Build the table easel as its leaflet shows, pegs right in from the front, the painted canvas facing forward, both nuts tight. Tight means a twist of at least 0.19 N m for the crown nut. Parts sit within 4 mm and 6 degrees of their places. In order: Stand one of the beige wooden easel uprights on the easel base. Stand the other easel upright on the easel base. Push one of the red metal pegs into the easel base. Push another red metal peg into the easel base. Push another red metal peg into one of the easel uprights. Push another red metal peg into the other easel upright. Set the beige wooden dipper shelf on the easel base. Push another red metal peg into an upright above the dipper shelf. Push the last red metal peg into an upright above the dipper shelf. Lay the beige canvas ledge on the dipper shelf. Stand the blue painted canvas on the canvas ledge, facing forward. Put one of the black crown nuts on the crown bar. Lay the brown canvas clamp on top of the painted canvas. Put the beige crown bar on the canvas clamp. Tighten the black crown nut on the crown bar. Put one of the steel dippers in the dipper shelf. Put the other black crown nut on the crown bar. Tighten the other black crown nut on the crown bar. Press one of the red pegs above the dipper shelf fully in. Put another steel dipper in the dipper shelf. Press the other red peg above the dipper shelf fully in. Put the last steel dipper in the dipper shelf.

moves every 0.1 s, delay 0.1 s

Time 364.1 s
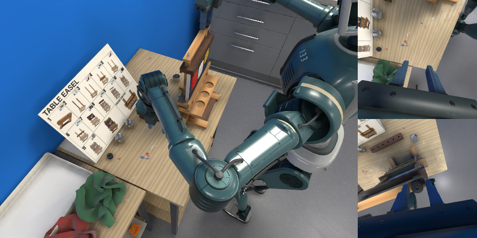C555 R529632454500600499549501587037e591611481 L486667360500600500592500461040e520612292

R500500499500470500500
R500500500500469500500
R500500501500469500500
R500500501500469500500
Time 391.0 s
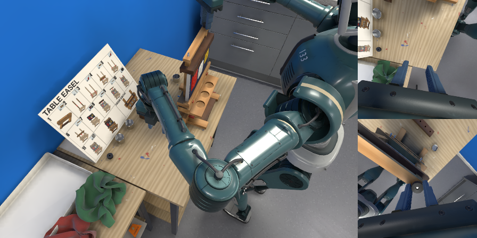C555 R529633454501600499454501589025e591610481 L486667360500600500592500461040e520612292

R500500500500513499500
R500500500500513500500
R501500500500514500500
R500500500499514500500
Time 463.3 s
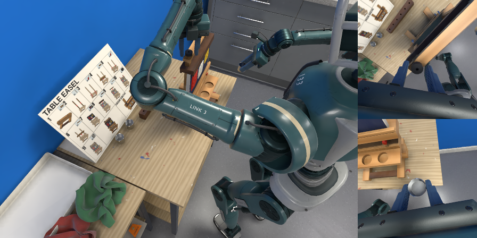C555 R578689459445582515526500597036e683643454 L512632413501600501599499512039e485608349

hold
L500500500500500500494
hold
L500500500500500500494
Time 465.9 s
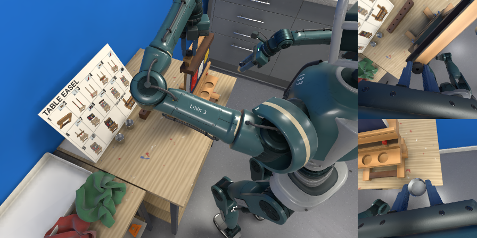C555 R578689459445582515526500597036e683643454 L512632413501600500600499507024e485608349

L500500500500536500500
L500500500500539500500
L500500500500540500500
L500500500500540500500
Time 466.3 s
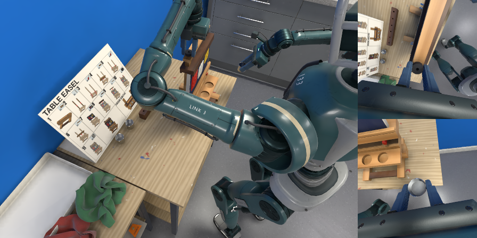C555 R578689459445582515526500597036e683643454 L512632413501600500592499460024e486609350

L500500500500540499500
L500500500500540499500
L500500500500540500500
L500500500500540500500
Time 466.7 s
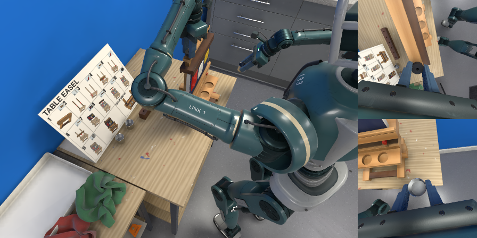C555 R578689459445582515526500597036e683643454 L512632413501600499553498415024e486611351

L500500501500540500500
L500500501500540500500
L500500500500540500500
L500500500501540499500
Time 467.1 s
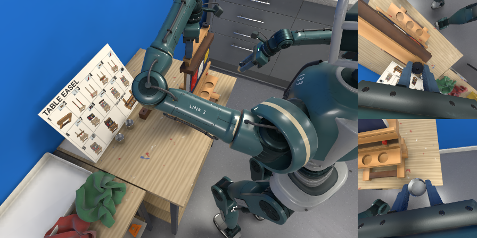C555 R578689459445582515526500597036e683643454 L512632413500600498496498400024e486610352

L500500500501539499500
L500500500500539500500
L500500501500540500500
L500500501500540500500
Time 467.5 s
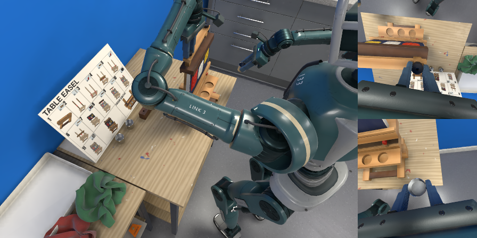C555 R578689459445582515526500597036e683643454 L512632413500600498440498420024e486611352

L500500500500540500500
L500500500501540500500
L500500500501540500500
L500500500500531500500
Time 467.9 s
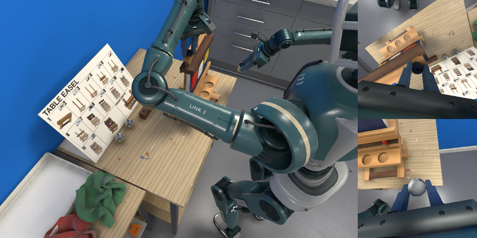C555 R578689459445582515526500597036e683643454 L512632413499600499406498467024e486611352

L500500500500515500500
hold
hold
L500500500500500500515
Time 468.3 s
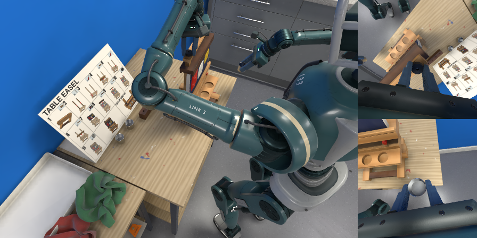C555 R578689459445582515526500597036e683643454 L512632413498600499401498488024e486611352

hold
hold
hold
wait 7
L500500500500493500500
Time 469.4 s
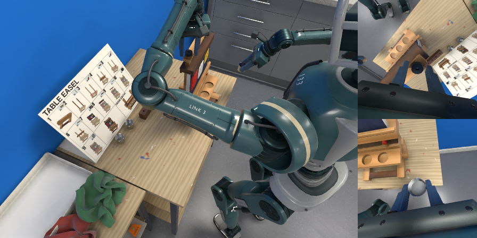C555 R578689459445582515526500597036e683643454 L512632413498600499401498488039e486611352

L500500500500481500500
L500500500500472500500
L500500500500469500500
L500500499500469500500
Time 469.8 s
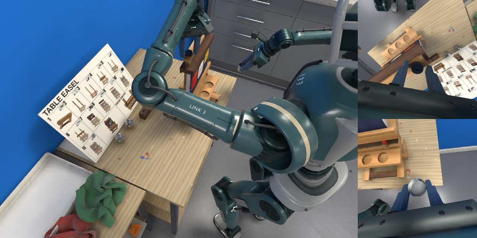C555 R578689459445582515526500597036e683643454 L512632413499600499407498464039e486610352

L500500499500469500500
L501500500500469500500
L501500500500469500500
L500500500500469500500
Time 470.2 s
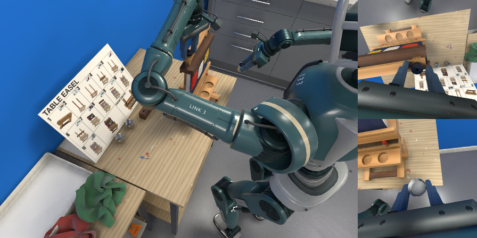C555 R578689459445582515526500597036e683643454 L513632413499600498433498426039e486610351

L500500500500469500500
L500500500500469500500
L500499500500470500500
L500499500500470500500
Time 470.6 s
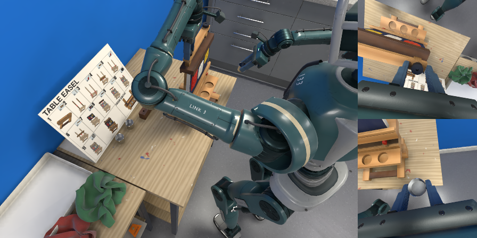C555 R578689459445582515526500597036e683643454 L513632413500600498474498403039e486610351

L500500500500469500500
L500500500500469500500
L500500500500469500500
L500500500500469500500
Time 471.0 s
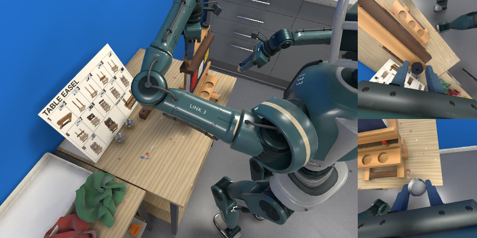C555 R578689459445582515526500597036e683643454 L513632413501600498520498402039e486609351

L500501500500469500500
L500500500500469500500
L500500500500470500500
L500500500500470500500
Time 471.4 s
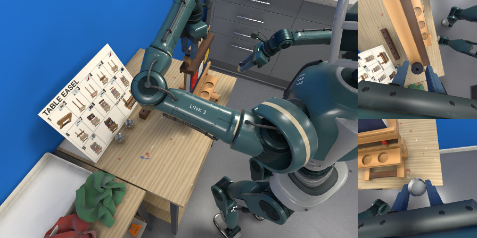C555 R578689459445582515526500597036e683643454 L512632413501600499566499425039e486609350

L500500500500469500500
L500500500500469500500
L500500500500469500500
L500500501500469500500
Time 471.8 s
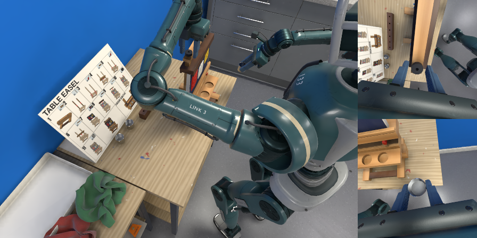C555 R578689459445582515526500597036e683643454 L512632413502600500593499463039e486608350

L500500501500469500500
L500500500500469500500
L500500500500477500500
L500500500500489500500
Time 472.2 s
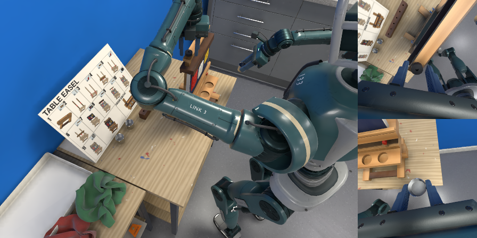C555 R578689459445582515526500597036e683643454 L512632413501600500600499503039e485608349

hold
hold
hold
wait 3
L500500500500500500494
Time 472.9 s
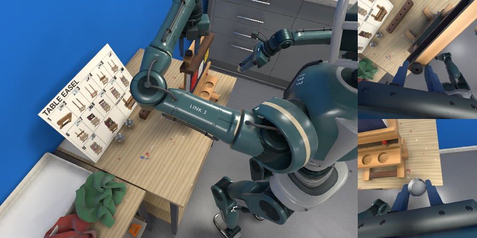C555 R578689459445582515526500597036e683643454 L512632413501600501599499512039e485608349

hold
L500500500500500500494
L500500500500500500494
L500500500500500500494
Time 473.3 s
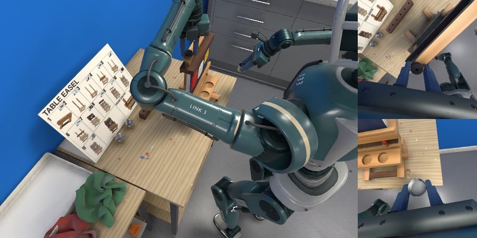C555 R578689459445582515526500597036e683643454 L512632413501600501599499512027e485608349

L500500500500500500494
L501500500500500500494
hold
hold
hold
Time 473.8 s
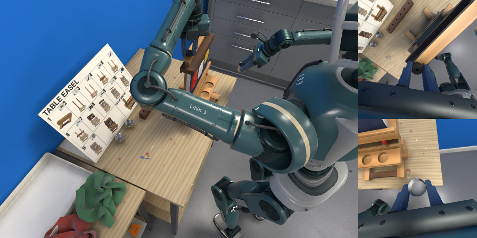C555 R578689459445582515526500597036e683643454 L512632413501600501599499512024e485608349

hold
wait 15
L500500500500509499500
L500500499500525499500
L500500499500536500500
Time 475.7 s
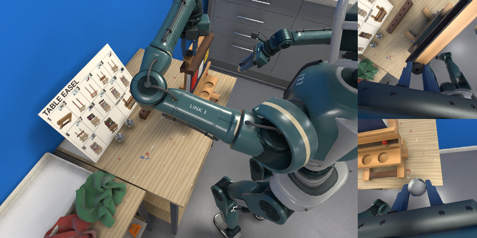C555 R578689459445582515526500597036e683643454 L512632413502600500600498507024e485608349

L501500500500539500500
L501500500500539500500
L500500499500540499500
L500500499500540499500
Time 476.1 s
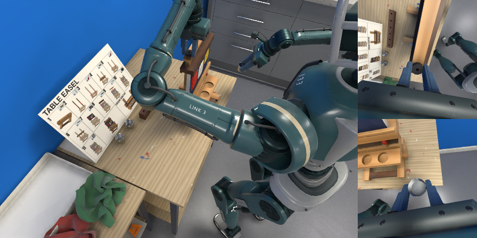C555 R578689459445582515526500597036e683643454 L512632413501600499588499453024e486610351

L500500499500540500500
L500500500500540500500
L500500500500540500500
L500500500500540500500
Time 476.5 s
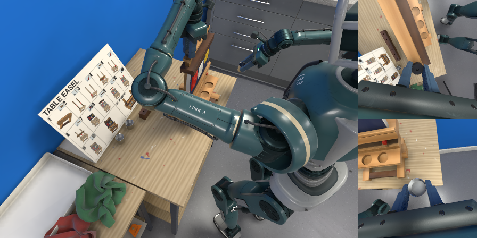C555 R578689459445582515526500597036e683643454 L513632413501600499546498411024e486611352

L500500500500540500500
L499500500500539500500
L499500500500540500500
L500500500500540499500
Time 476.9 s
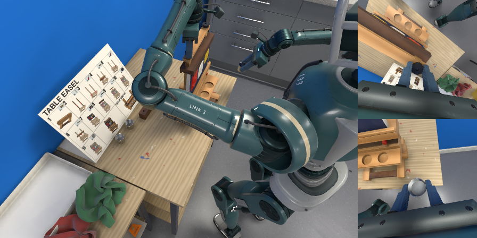C555 R578689459445582515526500597036e683643454 L513632413500600498489498401024e486610352

L500500500501540499500
L500500500501540500500
L500500500500539500500
L500500501500539500500
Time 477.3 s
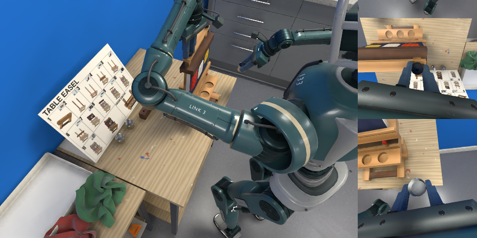C555 R578689459445582515526500597036e683643454 L513632413499600498434498425024e486611352

L500500501500540500500
L500500500500540500500
L500500500500531500500
L500500500500515500500
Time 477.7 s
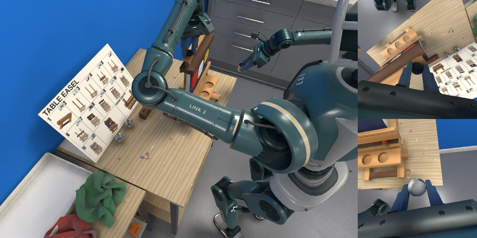C555 R578689459445582515526500597036e683643454 L512632413498600499403498474024e486610352

hold
hold
L500500500500500500515
hold
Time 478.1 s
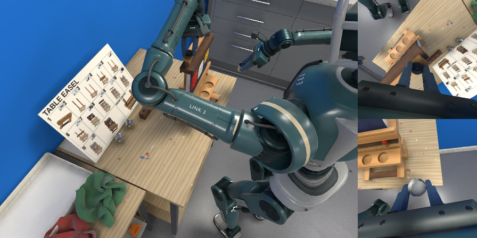C555 R578689459445582515526500597036e683643454 L512632413498600499401498487024e486610352

hold
hold
hold
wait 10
L500500500500500499500
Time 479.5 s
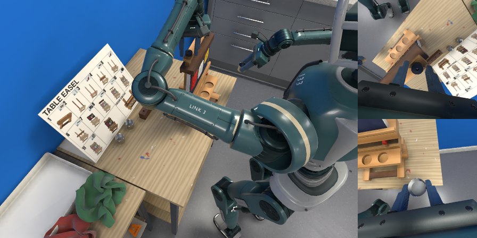C555 R578689459445582515526500597036e683643454 L512632413498600499401498487039e486610352

hold
L501500500501500499500e499496496
Le499494495
L500499500501500499500
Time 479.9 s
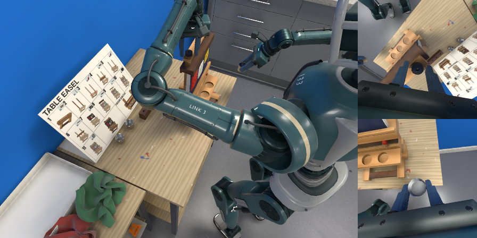C555 R578689459445582515526500597036e683643454 L513632413499600500401499487039e486609351

hold
hold
hold
L500500500500493500500
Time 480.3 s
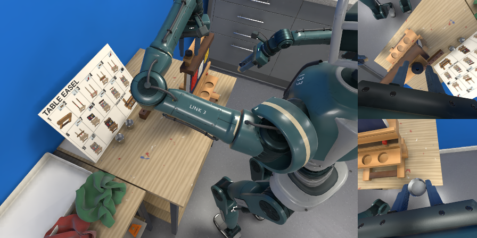C555 R578689459445582515526500597036e683643454 L513632413500600500401500488039e486609350

L500501500500481500500
L500500500500472500500
L500500500500469500500
L500500501500469500500
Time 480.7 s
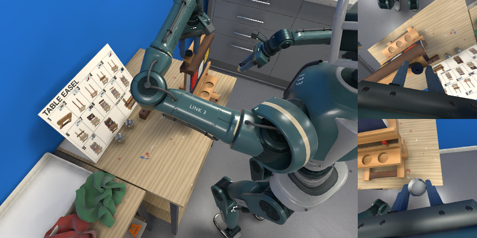C555 R578689459445582515526500597036e683643454 L513632413500600500409500458039e486609350

L500500501500469500500
L500500500500469500500
L500500499500469500500
L500500500500469500500
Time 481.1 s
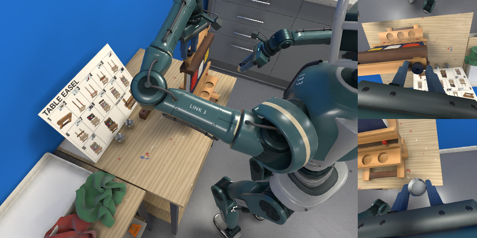C555 R578689459445582515526500597036e683643454 L513632413500600500438500422039e486608350

L500500500500470500500
L500500500500470500500
L500500499500469500500
L500500500500469500500
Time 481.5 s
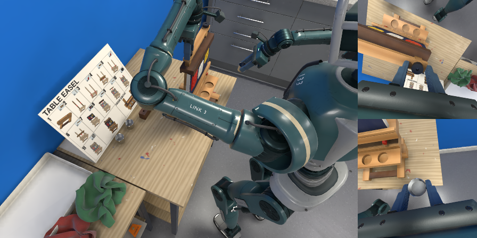C555 R578689459445582515526500597036e683643454 L513632413500600500479500402039e486608350

L500500500500469500500
L500500500500469500500
L500500500500469500500
L500500500500470500500
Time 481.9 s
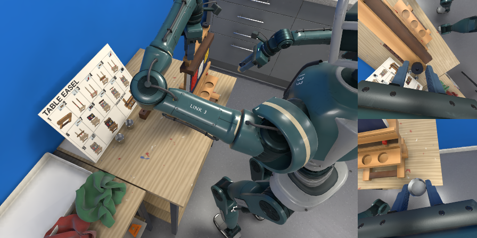C555 R578689459445582515526500597036e683643454 L512632413500600500526500403039e486608349

L500500501500470500500
L500500501500469500500
L500500500500469500500
L500500499500469500500
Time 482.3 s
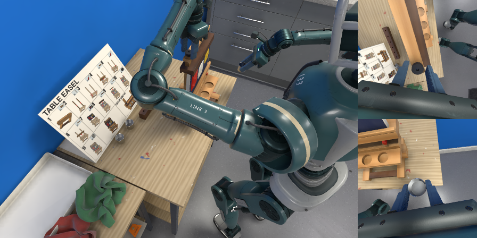C555 R578689459445582515526500597036e683643454 L512632414500600500570500429039e486607349

L500500500500469500500
L500500500500469499500
L501499500500469499500
L500499500500469500500
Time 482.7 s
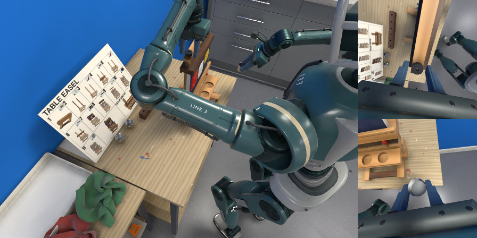C555 R578689459445582515526500597036e683643454 L512632413500600500595500469039e486606349

L500500501500470500500
L500500501500470500500
L500500500500476500500
L500500499500488500500
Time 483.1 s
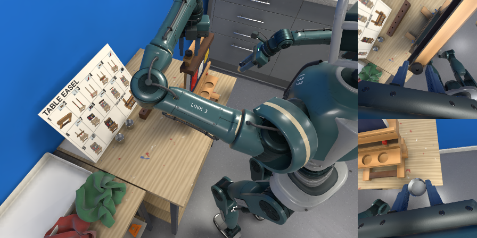C555 R578689459445582515526500597036e683643454 L512632414500600500600500507039e486606349

hold
hold
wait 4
L500500500500500500494
hold
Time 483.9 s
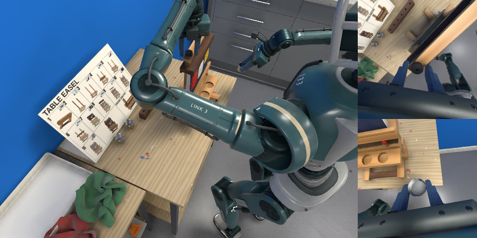C555 R578689459445582515526500597036e683643454 L512632413500600500599500513038e486606349

L500500500500500500494
hold
L500500500500500500494
hold
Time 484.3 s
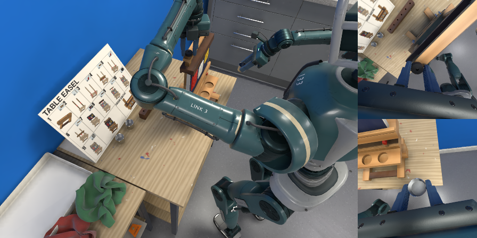C555 R578689459445582515526500597036e683643454 L512632413500600500599500513028e486606349

L500500500500500500494
hold
hold
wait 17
L500500500500509500500
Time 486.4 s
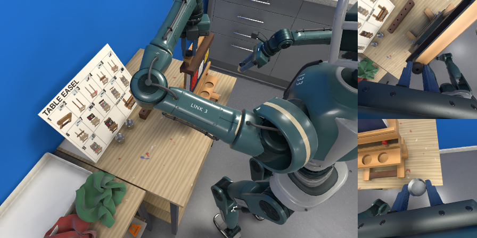C555 R578689459445582515526500597036e683643454 L512632413500600500599500513024e486606349

L500500500500525500500
L500500500500536500500
L500500500500540500500
L500500500500540500500
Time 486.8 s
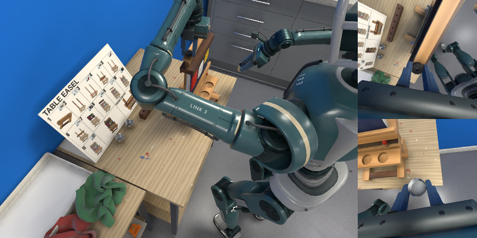C555 R578689459445582515526500597036e683643454 L512632413500600500594500466024e486607349

L500500500500540500500
L500500500500540500500
L500500500500540500500
L500500501500539500500
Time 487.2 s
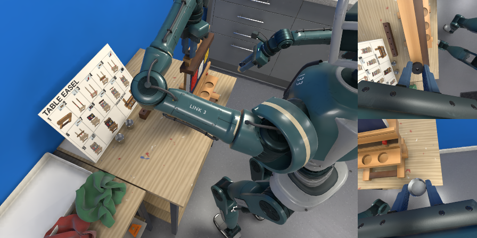C555 R578689459445582515526500597036e683643454 L512632413500600500559500419024e486609351

L500500501500539500500
L500500500501540500500
L501500500501540500500
L500500500500540500500
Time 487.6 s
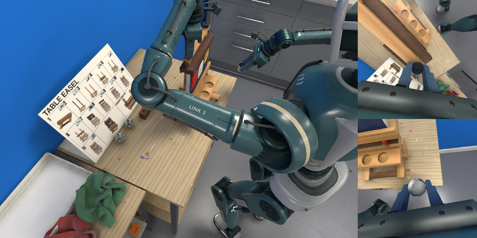C555 R578689459445582515526500597036e683643454 L512632413500600500511500401024e486611351

L500500501500540500500
L500500500500540500500
L501500500500540500500
L500500500501540499500
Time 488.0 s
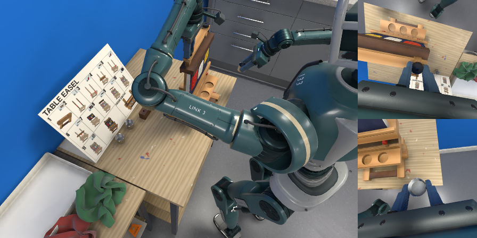C555 R578689459445582515526500597036e683643454 L513632413500600499453499412024e486611352

L500500500500540499500
L500500500500540500500
L501501501500540500500
L500501500500539499500
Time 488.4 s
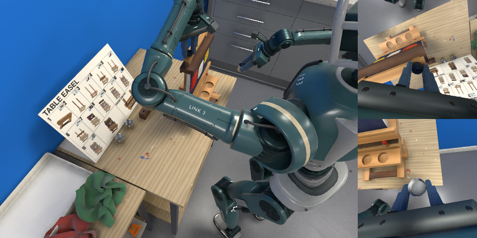C555 R578689459445582515526500597036e683643454 L513632413500600499408499461024e486611352

L500500500501530499500
L500500500501515500500
L500500500500504500500
hold
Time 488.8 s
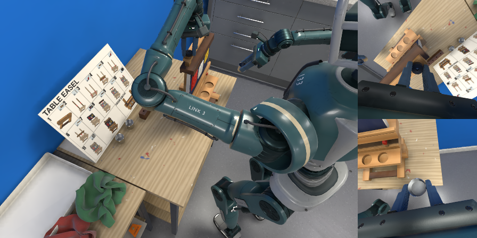C555 R578689459445582515526500597036e683643454 L513632413500600500401500487024e486612352

hold
L500500500500500500515e500496498
hold
hold
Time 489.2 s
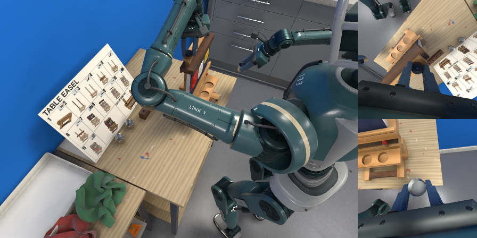C555 R578689459445582515526500597036e683643454 L513632413500600500401500487029e486611351

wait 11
L500500500500500500494
hold
hold
hold
hold
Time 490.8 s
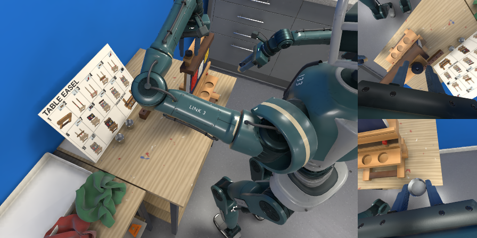C555 R578689459445582515526500597036e683643454 L513632413500600500401500487038e486610351

L500500500500500500494
hold
L500500500500500500494
hold
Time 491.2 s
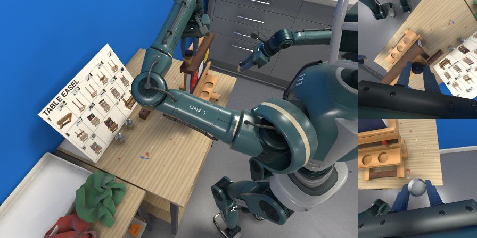C555 R578689459445582515526500597036e683643454 L513632413500600500401500487024e486610351

L500500500500500500494
hold
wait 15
L500500500500500500514
hold
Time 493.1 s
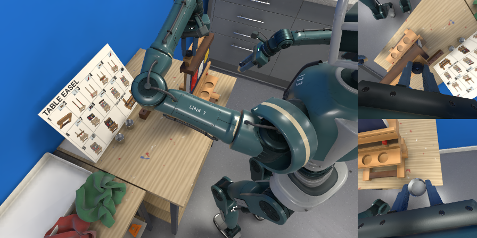C555 R578689459445582515526500597036e683643454 L513632413500600500401500487025e486610351

hold
hold
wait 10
L500500500500493500500
L500500500500481500500
